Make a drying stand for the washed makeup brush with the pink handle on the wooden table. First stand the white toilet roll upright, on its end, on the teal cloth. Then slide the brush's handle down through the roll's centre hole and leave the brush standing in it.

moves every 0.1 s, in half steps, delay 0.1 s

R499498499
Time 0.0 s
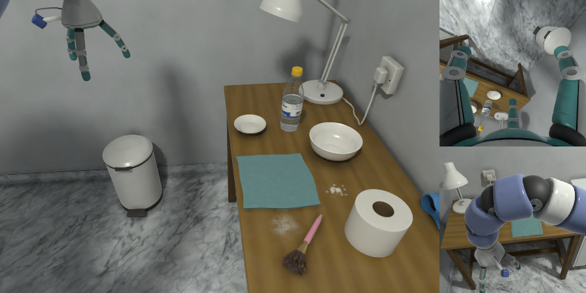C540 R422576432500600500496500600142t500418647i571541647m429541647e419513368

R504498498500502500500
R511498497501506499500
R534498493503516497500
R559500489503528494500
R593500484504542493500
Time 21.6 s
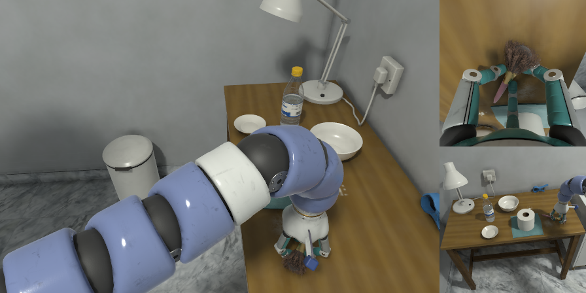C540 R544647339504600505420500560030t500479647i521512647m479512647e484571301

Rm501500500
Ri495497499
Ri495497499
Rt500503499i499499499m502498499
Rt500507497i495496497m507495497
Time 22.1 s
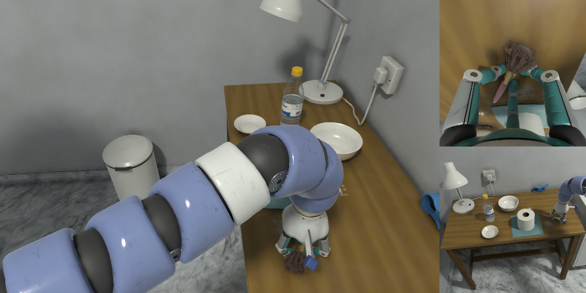C540 R544647339504600505420500560026t500478647i516510647m481512647e484571301

Rt500511495i490493494m512493494
Rt500513494i487491493m513492493
Rm509493495
Rt500512495i492490495m505494497
Rt500512495i498492498m501494499
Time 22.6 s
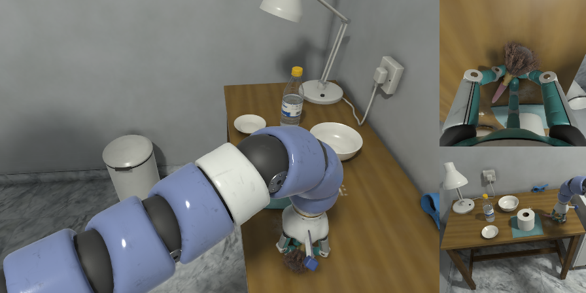C540 R544647339504600505420500560013t500481646i509508643m491509643e484572301

R499494501
R499490501
R499480501500502500500i498491497m501493499e504486498
R499470501501506499500e506468487
R499456504506516497500e503458476
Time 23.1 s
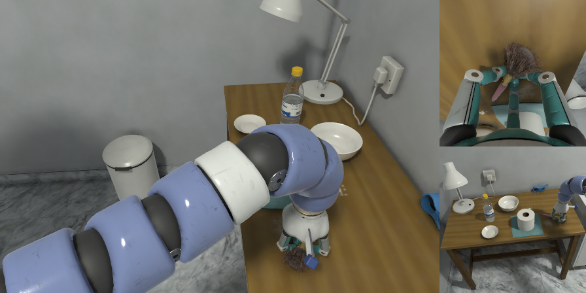C540 R544646339504600505420500560012t500482646i509508644m490509643e484571301

R499446510510530495500t500510496i494494496m505494496e499454472
R498442517514544494500e489464474
R498442526519558491500e478480477
R498444528525568490500e465508487
R499446534528574490500t500509496i495495497m505495498e456522501
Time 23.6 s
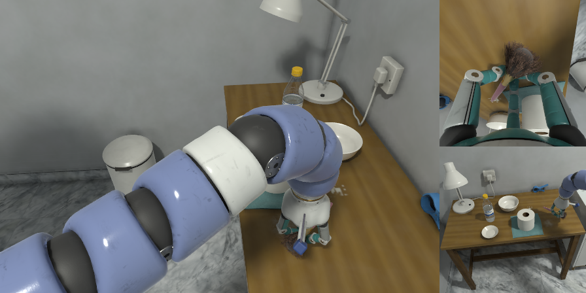C540 R544635342511599511437498578008t500484645i507506643m492507642e482563296

R498448538531576493500t500504499i495497498
R499448540532576494500t500504499
R498452538535574497500t500504499m505498498
R499452540538574497500t500505498i494497497m506497497
R498456541540572498500
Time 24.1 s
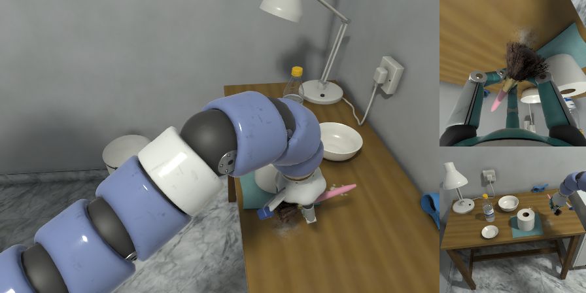C540 R545623351526594523489479597000t500490643i506503642m493503642e471569301

R499458543541572500500t500505498
R498460544544570502500i493496497
R498458547547568502500
R495460547548566503500t500505498m506497497
R495462547551564506500t500506498i493496496m507497497
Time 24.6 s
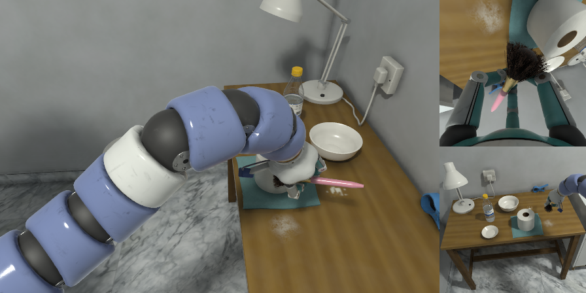C540 R545612360541585534539450578000t500491644i505503643m493503642e460577311

R495464547553562507500
R495462547554560509500m507496496
R494464548557560512500t500507497i492496496m508496496
R494466548559556513500
R492470550561554513500i492495495
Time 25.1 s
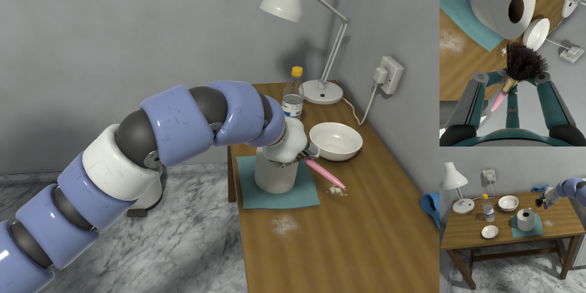C540 R545604371554572543569432526000t500491645i505503643m493503643e451581319

R492470550563552514500i491495495
R491470551564550515500
R491470551566546517500
R491472551569542517500t500507496m509495495
R490478553570540518500
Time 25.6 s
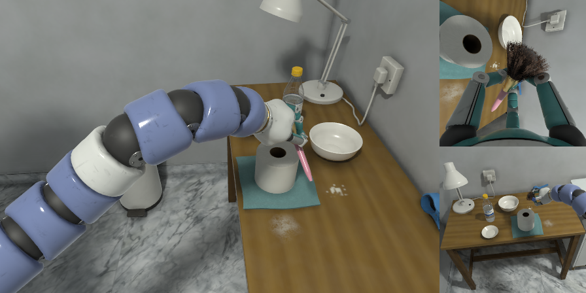C540 R545597382566556550575443466000t500492645i505503644m493503643e442586324

R488480557570538518500
R487482561567534518500
R487484559559528516500
R488484554549520512500
R491488540536514508500
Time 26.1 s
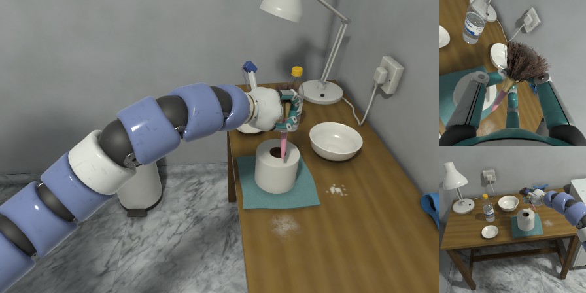C540 R543592395574539555565483426000t500492645i505503644m494503644e436590329

R494492522
hold
hold
hold
R500496503
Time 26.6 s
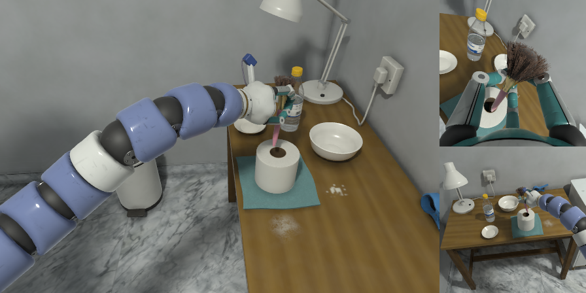C540 R542591400576533556560497420000t500492645i505503644m494503644e434592330

R503498506501500499500
R508500512503500497500
R509506517506498497500
R511516518506498497500
R508528512
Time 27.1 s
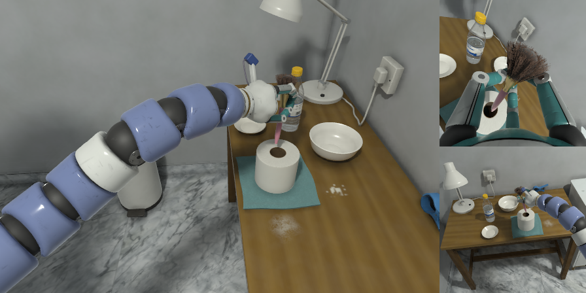C540 R544591402576531557561498421000t500492645i505503644m494503644e436593330

R504538504503500497500
R500546497
R495556493
R494560492
R493558493
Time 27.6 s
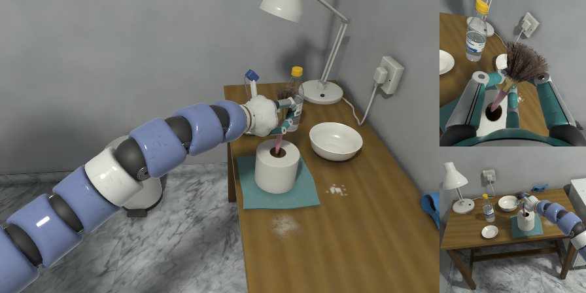C540 R544601403576529558561498421000t500492645i505503644m494503644e436598328

R494554495
R494548495
R495544493
R495534493
R497526494
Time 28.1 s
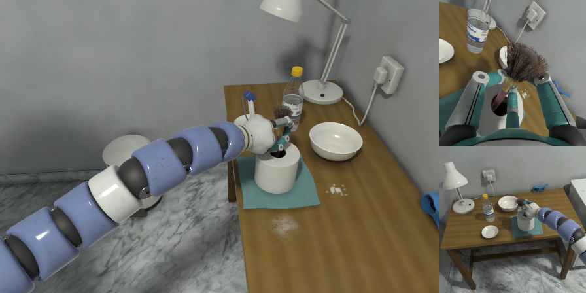C540 R544612401576529558561498421000t500492645i505503644m494503644e434605326

hold
R499504499
hold
hold
R499492499t500505497i494496495m506497496
R499488499t500500499i500500499m501500499
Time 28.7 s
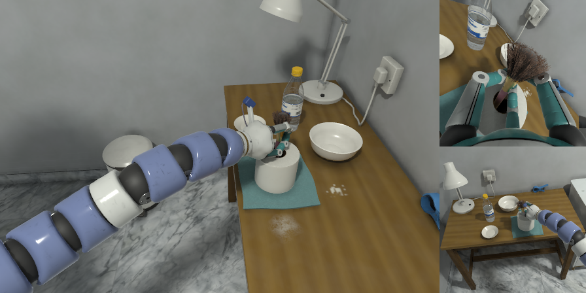C540 R543615401576529558561498421000t500492645i505503644m494503644e434607326

R499486499t500483502i516510503m485510503
R497486500t500490502i510506503m491506503
R494482497t500481502i518511503m482511503
R488472495t500495500i507504501m494503501
R477462487t500486500i514508500m486508500
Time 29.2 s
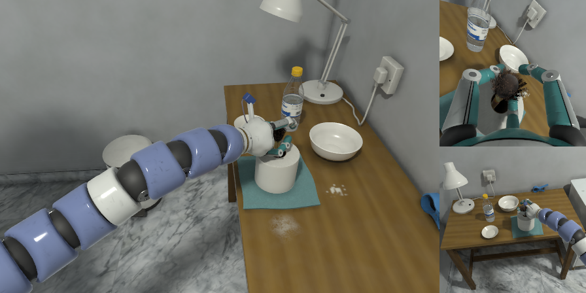C540 R543612400576529558561498421032t500475647i520512647m480512647e434606326

R465452479t500496500i504502500m496502500e458472510
R452442464t500486500i513507500m487507500
R440438453t500478500i520511500m480511500
R428442445t500478500i520512500m480512500
R429446444
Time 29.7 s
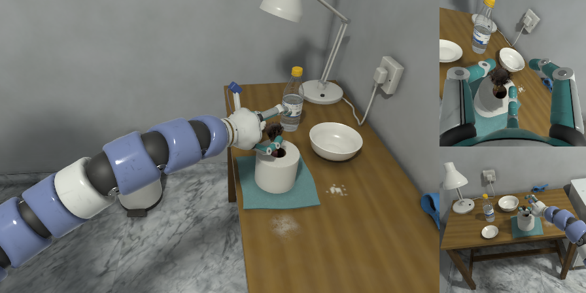C540 R533601393576529559562498421074t500453647i539522647m461522647e423601329

R441460452
R457474467
R475482483
Rm499500500e500520503
hold
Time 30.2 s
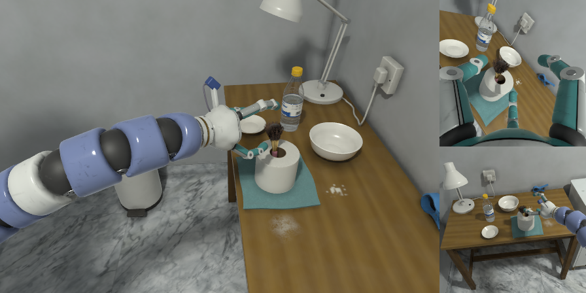C540 R523594385576529558561498421095t500445647i548528647m452528647e408596331

hold
hold
hold
hold
hold
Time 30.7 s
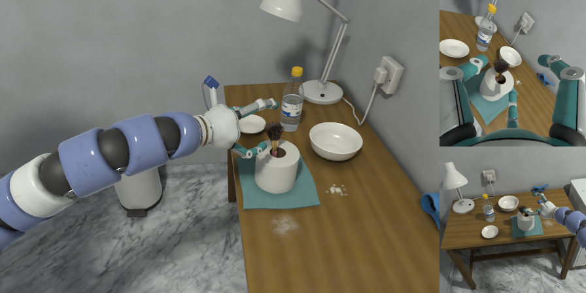C540 R523593385576529558561498421095t500445647i548528647m452528647e409599332

hold
hold
hold
hold
hold
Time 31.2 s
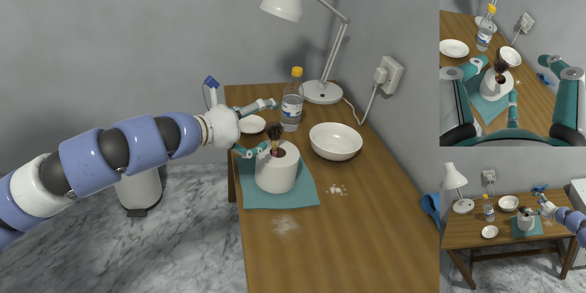C540 R523593385576529558561498421095t500444647i548528647m452528647e409599332

done
